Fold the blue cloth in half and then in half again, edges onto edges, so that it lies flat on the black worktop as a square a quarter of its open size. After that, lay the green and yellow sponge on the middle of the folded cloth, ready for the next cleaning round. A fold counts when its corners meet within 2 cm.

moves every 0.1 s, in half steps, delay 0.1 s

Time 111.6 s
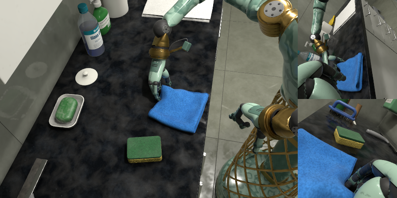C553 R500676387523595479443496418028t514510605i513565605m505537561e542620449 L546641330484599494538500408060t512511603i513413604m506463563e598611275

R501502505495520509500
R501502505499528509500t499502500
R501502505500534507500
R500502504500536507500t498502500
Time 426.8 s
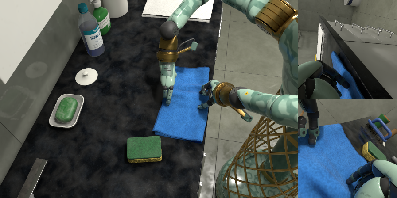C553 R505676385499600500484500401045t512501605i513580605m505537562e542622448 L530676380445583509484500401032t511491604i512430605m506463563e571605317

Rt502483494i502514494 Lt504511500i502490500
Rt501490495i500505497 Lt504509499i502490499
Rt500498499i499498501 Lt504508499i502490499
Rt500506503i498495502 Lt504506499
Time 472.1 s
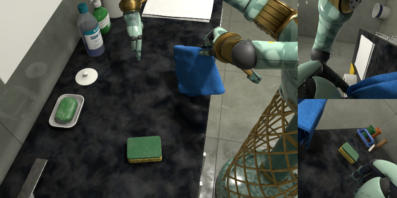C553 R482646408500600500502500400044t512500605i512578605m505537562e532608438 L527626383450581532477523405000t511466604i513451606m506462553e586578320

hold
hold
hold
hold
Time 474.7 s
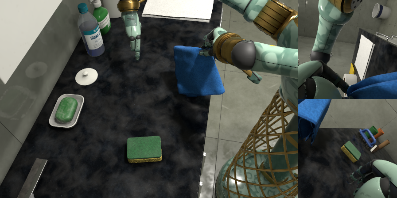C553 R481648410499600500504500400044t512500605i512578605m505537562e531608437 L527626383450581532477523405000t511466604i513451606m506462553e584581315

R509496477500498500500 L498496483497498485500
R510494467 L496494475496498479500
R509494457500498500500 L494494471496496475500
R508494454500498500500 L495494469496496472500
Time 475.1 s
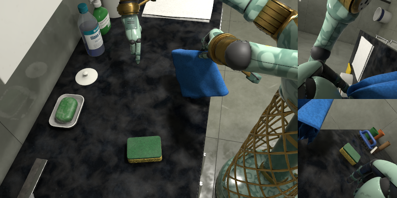C553 R481647405500600500506500400044t512500605i512578605m505537562e531607436 L526626379460587530482524405000t511466604i513451606m506462553e583582315

R509494457 L494492466496496472500
R508494458498498499500 L495492469496496475500
R509494461 L496494475497496477500
R509494473500498500500 L499496478496498484500
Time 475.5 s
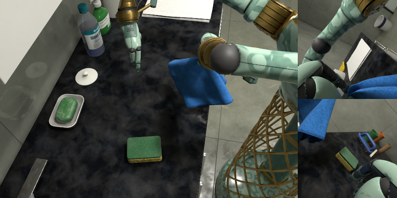C553 R481646395500600500507500400044t512500605i512578605m505537562e530606434 L524624372478594526490524404000t511466604i513451606m506462553e581584319

R507496483 L504498486497498489500
R508498491 L506500494
hold
hold
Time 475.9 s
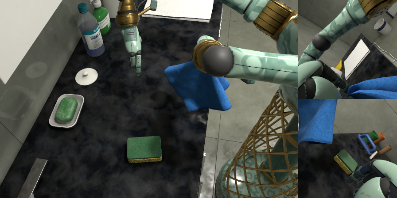C553 R482645392500600500508500400044t512500605i512578605m505537562e529605432 L524624370485596524493524403000t511466604i513451606m506462553e578587320

hold
hold
hold
hold
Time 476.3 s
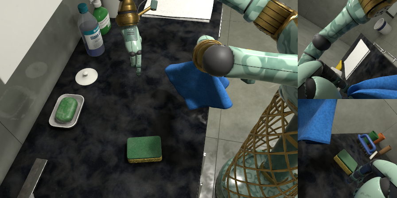C553 R482645392500600500508500400044t512500605i512578605m505537562e529605432 L524624370485596524493524403000t511466604i513451606m506462553e578587320

L508502498
hold
hold
L507500500
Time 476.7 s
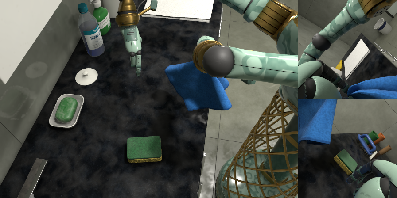C553 R482645392500600500508500400044t512500605i512578605m505537562e529605432 L524624369484596524493524403000t511466604i513451606m506462553e579587320

hold
hold
hold
hold
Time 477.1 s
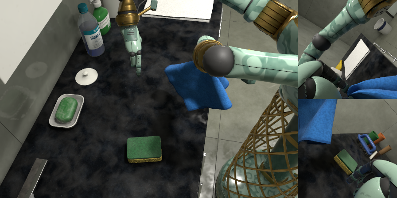C553 R482645392500600500508500400044t512500605i512578605m505537562e529605432 L524624370485596524493524403000t511466604i513451606m506462553e579587320

hold
hold
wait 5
R505500499498496503500
R505502496494490506500
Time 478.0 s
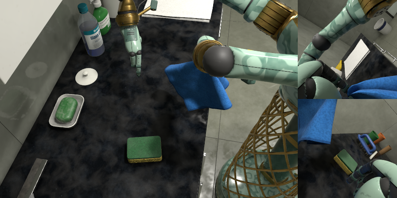C553 R482645392500600500508500400044t512500605i512578605m505537562e529605432 L524624370485596524493524403000t511466604i513451606m506462553e579587320

R507504492490484508500
R506506490489480510500
R506508490487474514500
R504508489485470514500
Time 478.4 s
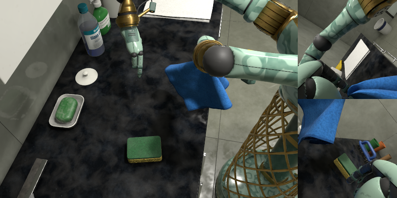C553 R482646390495600494519495402044t512500605i512578605m505537562e529606432 L524624370485596524493524403000t511466604i513451606m506462553e579587320

R505508487484470516500
R505510487484472516500
R507510488484472516500
R507510488485470514500
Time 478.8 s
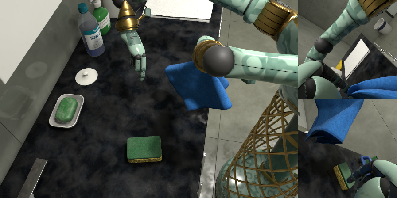C553 R481648387487597480541487410044t512500605i512578605m505537562e527608431 L524624369485596524493524403000t511466604i513451606m506462553e579587320

R505510487485470514500
R505510487484470516500
R505510487484470516500
R504508489486472515500
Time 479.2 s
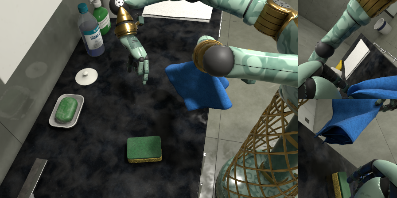C553 R481651384482592465562482423044t512500605i512578605m505537562e525611428 L524624369485596524493524403000t511466604i513451606m506462553e579587320

R506508490488478512500
R507506492489482510500
R507502495493488508500
R509502496498494503500
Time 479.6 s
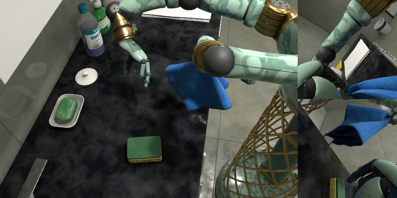C553 R480652382482586453576482438044t512500605i512578605m505537562e522613423 L524624369485596524493524403000t511466604i513451606m506462553e579587320

hold
hold
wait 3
R510498499
hold
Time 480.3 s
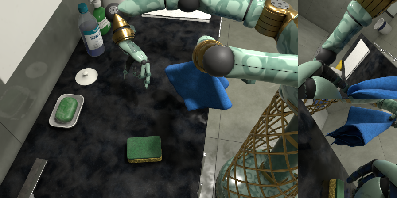C553 R480653382482585451578482440044t512500605i512578605m505537562e522614422 L524624370485596524493524403000t511466604i513451606m506462553e579587320

hold
R518498506498496499500
R528498512497492498500
R533498515496490495500
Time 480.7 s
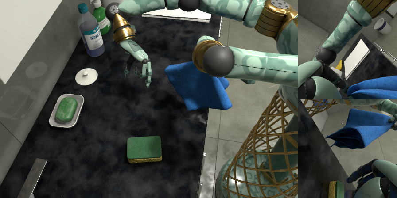C553 R482653382483585450579481442044t512500605i512578605m505537562e522614422 L524624369485596524493524403000t511466604i513451606m506462553e579587320

R534500517497488494500
R531500514497490494500
R527498509498492496500
R519498504
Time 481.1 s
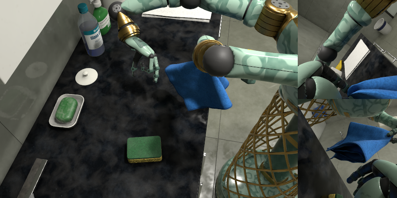C553 R487653386491584447582476448044t512500605i512578605m505537562e524614426 L524624370485596524493524403000t511466604i513451606m506462553e579587320

hold
hold
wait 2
R503492502504504498500
R498484503508510498500
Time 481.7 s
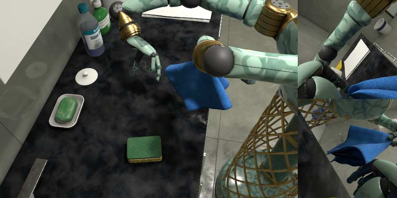C553 R488652386492584447583476449044t512500605i512578605m505537562e524614427 L524624369485596524493524403000t511466604i513451606m506462553e579587320

R493476505515516497500
R490468506521522496500
R485464505523524497500
R483462506524526495500
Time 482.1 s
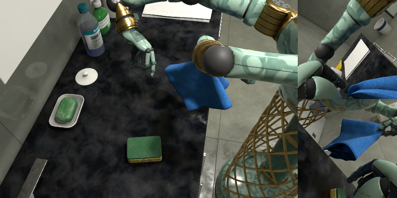C553 R484647388488590459574481436044t512500605i512578605m505537562e524611426 L524624370485596524493524403000t511466604i513451606m506462553e579587320

R485464505524528495500
R492466502523528493500
R501472498520528489500
R509476493517528487500
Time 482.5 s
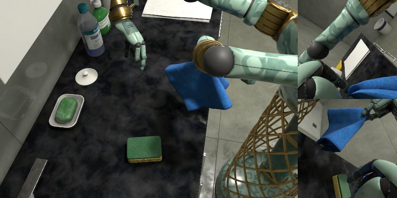C553 R480639390486597478559490420044t512500605i512578605m505537562e523605421 L524624369485596524493524403000t511466604i513451606m506462553e579587320

R513478489515528486500
R516480489515528486500
R518480490514528485500
R518480490515528483500
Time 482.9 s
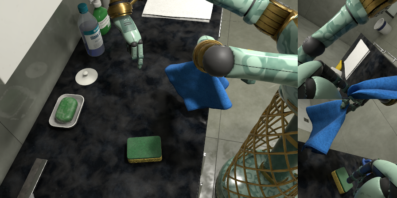C553 R481635388494600492539495408044t512500605i512578605m505537562e525601421 L524624370485596524493524403000t511466604i513451606m506462553e579587320

R516480489515528483500
R514482488515528483500e497498482
R515482490516528484500
R515482490516530484500
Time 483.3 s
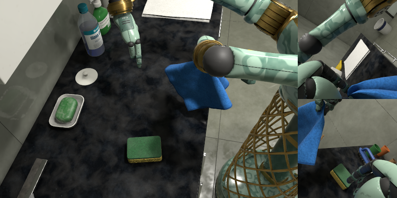C553 R483631387506600504519502402044t512500605i512578605m505537562e525598419 L524624369485596524493524403000t511466604i513451606m506462553e579587320

R518482490515528483500
R523486488513528482500
R529494487514526480500
R534500485513524478500
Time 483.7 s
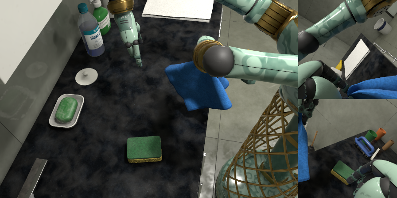C553 R486627385521597512498513401044t512500605i512578605m505537562e525595417 L524624369485596524493524403000t511466604i513451606m506462553e579587320

R542504483511524477500
R545508482510524476500
R548512482511522474500
R548512482511520474500
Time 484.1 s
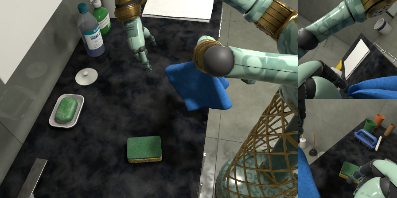C553 R494628381541590515484523404044t512500605i512578605m505537562e527594419 L524624370485596524493524403000t511466604i513451606m506462553e579587320

R544514484508518479500
R538516490506514482500
R531518495504508489500
R526520499503504495500
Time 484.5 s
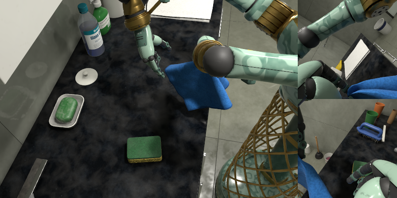C553 R503631378556582515477532408044t512500605i512578605m505537562e528594423 L524624369485596524493524403000t511466604i513451606m506462553e579587320

R524522502501502498500
R521522503
R519520504
R519520504
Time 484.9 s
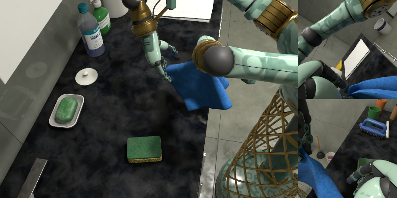C553 R507636379557581515477533409044t512500605i512578605m505537562e529596427 L524624370485596524493524403000t511466604i513451606m506462553e579587320

R520520502
R518518501
R512510503
hold
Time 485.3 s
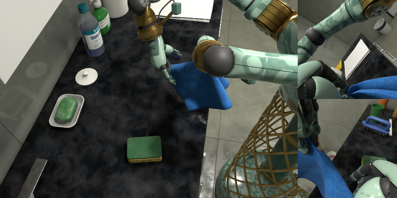C553 R510640379557581515477533408044t512500605i512578605m505537562e530597430 L524624370485596524493524403000t511466604i513451606m506462553e579587320

hold
R505500499
hold
Rt500503500i500495500
Rt500510500
Ri500495500
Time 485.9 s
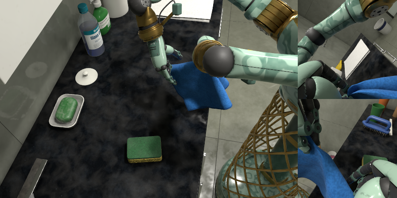C553 R510640379557581515477533408042t512502605i513576605m505537562e530598431 L524624369485596524493524403000t511466604i513451606m506462553e579587320

Rt500503500i500495500
Rt500502500i500495500
Rt500502500i500496500
hold
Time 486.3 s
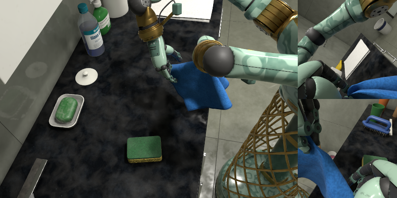C553 R510640380557581515477533408032t512509605i513570605m505537562e531598431 L524624370485596524493524403000t511466604i513451606m506462553e579587320

Ri500496500
Ri500499500
hold
R505502499
Ri500501500
R504500500500502500500
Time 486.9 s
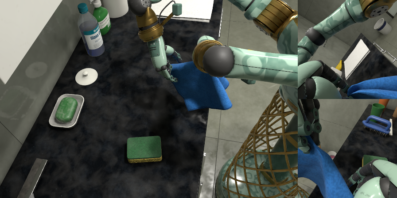C553 R510641379557581515477533408029t512510605i513567605m505537562e530598431 L524624370485596524493524403000t511466604i513451606m506462553e579587320

hold
hold
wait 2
R503500499
hold
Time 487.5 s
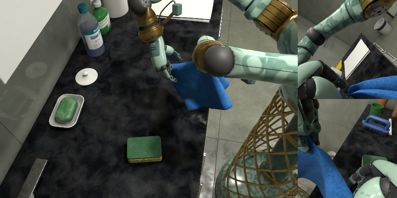C553 R510640379557581514476533409029t512511605i513568605m505537562e531598431 L524624370485596524493524403000t511466604i513451606m506462553e579587320

R503500499
hold
hold
R507500500494504503500t500503500i500497500
R508502498490508506500t500505500i500495500
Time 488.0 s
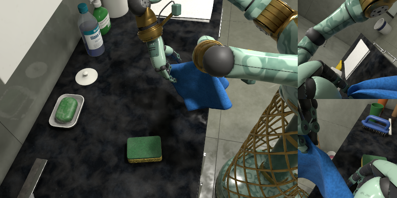C553 R510641379557581514476533409029t512511605i513568605m505537562e530598430 L524624370485596524493524403000t511466604i513451606m506462553e579587320

R510504499486510508500i500495500
R511506497482512510500t500502500i500498500
R511506497484512507500t501506499i501494499m500500499
R508504498490508506500t501510498i501490498m500500497
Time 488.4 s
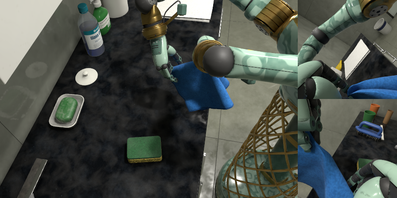C553 R511642379553585501468522408023t513515605i513563605m505537562e533602437 L524624370485596524493524403000t511466604i513451606m506462553e579587320

R505500499495504504500t501510498
Ri500494499m500500497
Rt500502500i500499500m500500497
R505500499t500499501i500501501
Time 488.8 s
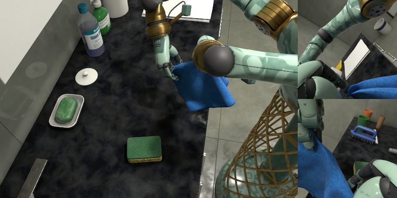C553 R511642378551586495464516408008t514524603i514554603m505537559e535605440 L524624370485596524493524403000t511466604i513451606m506462553e578587320

Rt499498501m500500498
hold
Rm500500501
Rm500500502
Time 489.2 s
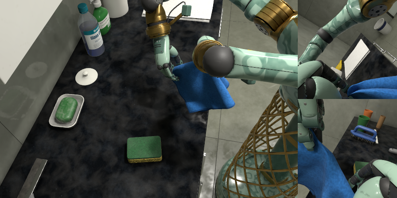C553 R511642378551586495464516408010t513523604i514555604m505537556e535605440 L524624369485596524493524403000t511466604i513451606m506462553e579587320

Ri499501500
Rm500500502
Rt500499501m500500502
hold
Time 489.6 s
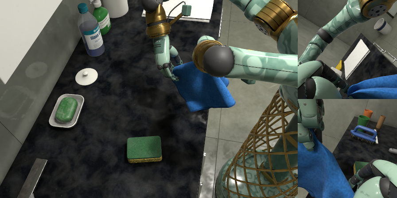C553 R511642378551586495464516408011t513523604i513556604m505537558e535605440 L524624370485596524493524403000t511466604i513451606m506462553e579587320

Rt500502500i500498500
R505502499496504502500t501507498i501494499m500500499
R509504496491506504500t500509498i501491499m500500497
R512504495488508505500t500507498
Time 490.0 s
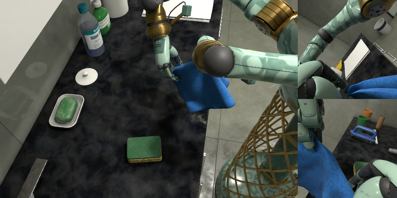C553 R511643378550586494463515408008t513524604i513554604m505536560e535605441 L524624369485596524493524403000t511466604i513451606m506462553e579587320

R512504495489510507500m500500497
R511504497490508506500t500502500m500500497
R511504497493504505500t500500501i500499500
R506502497496502502500t500499501i500501500m500501499
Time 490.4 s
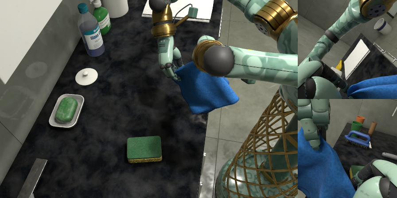C553 R512644377546587483457506410000t513530603i514549604m506536556e538612445 L524624370485596524493524403000t511466604i513451606m506462553e579587320

Rm500501501
Ri500501500m500500503
Rt500499501
Ri500501501m500500503
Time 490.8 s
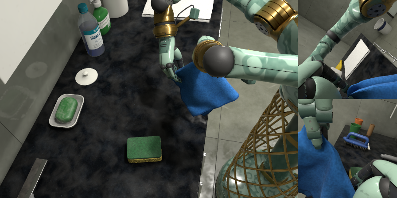C553 R513644376545587482456504410002t513529604i514550604m506537556e538613446 L524624369485596524493524403000t511466604i513451606m506462553e578587320

hold
R506500501m500500502
R505500503i500499500m500500502
hold
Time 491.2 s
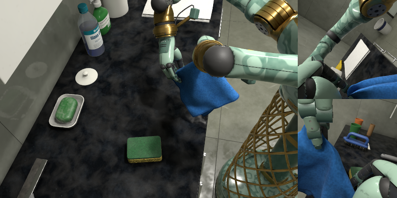C553 R513644376545587482456504410004t513528605i513551605m506537559e539613446 L524624370485596524493524403000t511466604i513451606m506462553e578587320

hold
Ri500499500
Rm500500501
Rt500501500
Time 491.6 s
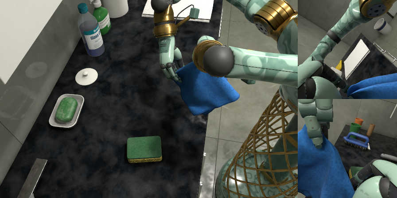C553 R513644377545587482456504410003t513528605i514550605m506537560e539613446 L524624370485596524493524403000t511466604i513451606m506462553e578587320

hold
hold
Ri500499500
hold
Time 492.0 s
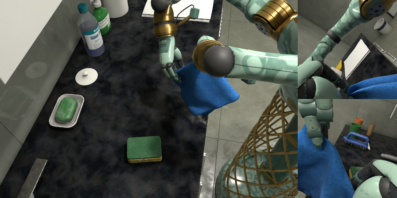C553 R513644377545587482456504410002t513528605i514550605m506537561e539613446 L524624370485596524493524403000t511466604i513451606m506462553e578587320

hold
Rt500501500
hold
Ri500499500
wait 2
Rt500501500
Rt500505499i500495499
Rt501509497i501491497m500500498
Rt501510497i502490497m500500497
Rt501510497
Rm500500497
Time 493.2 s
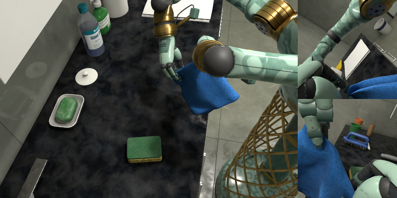C553 R513644377545587482456504410000t513531604i514547605m506537559e539613446 L524624370485596524493524403000t511466604i513451606m506462553e578587320

Ri501491497
Rm500500497
Rt501510497
Rm500500498
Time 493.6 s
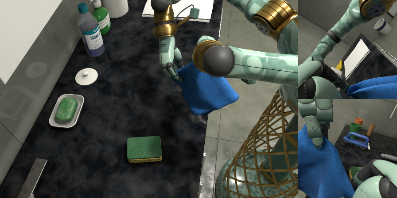C553 R513644377545587482456504410000t513531605i514547605m506537556e539613446 L524624370485596524493524403000t511466604i513451606m506462553e578587320

R505500499499502502500m500500498
hold
Ri501490497m500501498
hold
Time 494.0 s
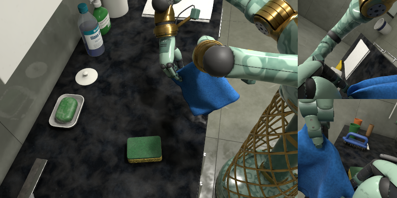C553 R513644376544588481455503411000t513530605i514547605m506538553e539614446 L524624370485596524493524403000t511466604i513451606m506462553e578587320

hold
Rt501511496
Rt501512496i502490496
hold
hold
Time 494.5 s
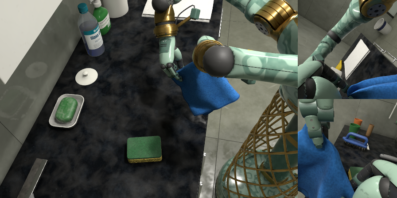C553 R513644376544588481455503411000t513530605i514546605m506538552e539614446 L524624370485596524493524403000t511466604i513451606m506462553e578587320

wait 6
R506498501499500502500
R501496505501498505500 L509502505501500505500
R497492512503494511500 L510506511501502510500
R492488518505492519500 L514508515502502517500
